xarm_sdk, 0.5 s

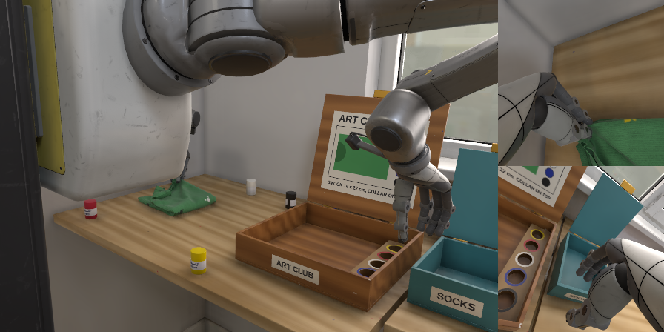R 501 -309 173, 0 0 -100, 97 -26 0, 56, tips 13 15 134, 25 87 135, 6 87 135, -11 87 132. L 702 578 50, -28 -15 -95, -84 -44 32, 0, tips 17 -40 136, 25 -53 135, 7 -54 136, -11 -52 131. Base. Camera -254 -548 471, 74 62 -25, 65 -76 2
right.set_servo_cartesian([500.7, -309.2, 173.1, -179.8, -0.2, 75.1])
right.set_gripper_position(456)
right.move_thumb(12.7, 14.9, 134.1)
right.move_index(24.6, 86.5, 135.2)
right.move_middle(6.5, 87.0, 135.4)
right.move_ring(-11.2, 87.3, 131.7)
left.set_servo_cartesian([702.2, 577.8, 49.5, 161.2, -0.2, -62.0])
left.set_gripper_position(0)
left.move_thumb(16.6, -39.7, 135.6)
left.move_index(24.9, -53.5, 135.5)
left.move_middle(6.5, -53.8, 135.9)
left.move_ring(-11.2, -51.5, 131.4)
base.move(0.0, 0.0, 0.0)

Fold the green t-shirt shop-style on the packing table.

right.set_servo_cartesian([501.0, -309.4, 172.9, -179.8, -0.2, 75.1])
right.set_gripper_position(460)
right.move_thumb(12.5, 14.7, 134.1)
right.move_index(24.8, 86.1, 135.4)
right.move_middle(6.5, 87.2, 135.4)
right.move_ring(-11.3, 87.1, 131.7)
left.set_servo_cartesian([701.6, 576.2, 50.1, 161.2, -0.2, -62.0])
left.set_gripper_position(3)
left.move_thumb(18.6, -55.1, 130.8)
left.move_index(23.3, -45.6, 132.9)
left.move_middle(6.6, -49.5, 133.7)
left.move_ring(-11.2, -52.0, 131.4)
base.move(0.0, -0.2, 0.0)
